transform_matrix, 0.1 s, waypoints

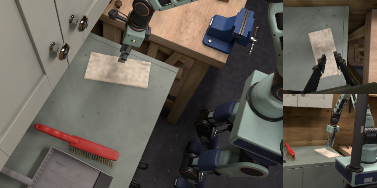R 556 10 80, 19 5 -98, 28 -96 1, 33. Camera 348 583 981, 8 -44 -89, -92 -38 10
matrix: 0.942 0.280 0.186 0.556 0.276 -0.960 0.048 0.010 0.192 0.006 -0.981 0.080; gripper: 0.033

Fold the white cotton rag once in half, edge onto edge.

matrix: 0.939 0.281 0.197 0.541 0.276 -0.960 0.049 0.006 0.203 0.009 -0.979 0.113; gripper: 0.068
